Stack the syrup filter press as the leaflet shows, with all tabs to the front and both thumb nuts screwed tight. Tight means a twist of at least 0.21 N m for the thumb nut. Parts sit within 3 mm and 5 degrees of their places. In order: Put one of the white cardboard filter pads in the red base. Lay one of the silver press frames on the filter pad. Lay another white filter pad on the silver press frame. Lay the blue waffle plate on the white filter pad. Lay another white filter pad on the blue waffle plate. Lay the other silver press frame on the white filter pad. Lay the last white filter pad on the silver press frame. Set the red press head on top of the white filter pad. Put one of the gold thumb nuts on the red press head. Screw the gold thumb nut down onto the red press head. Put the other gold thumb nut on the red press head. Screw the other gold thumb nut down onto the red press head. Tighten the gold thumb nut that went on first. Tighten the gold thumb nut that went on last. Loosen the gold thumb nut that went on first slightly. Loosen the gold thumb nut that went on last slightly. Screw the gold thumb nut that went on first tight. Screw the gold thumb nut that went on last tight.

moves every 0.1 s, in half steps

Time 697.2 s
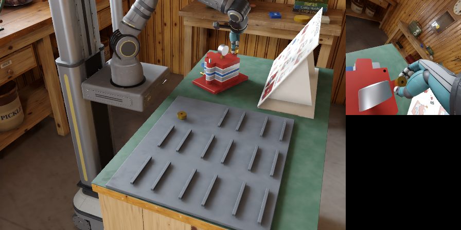C533 R560629571501600499531501595024t512521604i518557605m503558605e487568575

R501498498500568500500
R501498498500570500500
R501500498500570500500
R501500498500570500500
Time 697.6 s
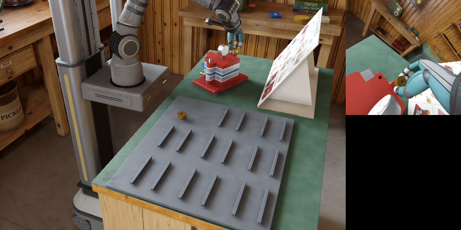C533 R560629571500600499567501574024t512521604i518557605m503558606e477563575

R503498499500568500500
R501500498500568500500
R501500498500568500500
R501500498500568500500
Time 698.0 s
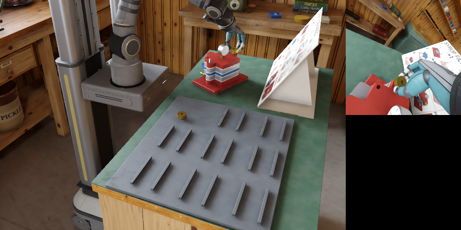C533 R561629571499600499591501542024t513521604i518557605m503557606e467559572

R501500498500568500500
R502500501500568500500
R502500501500568500500
R502500501500568500500
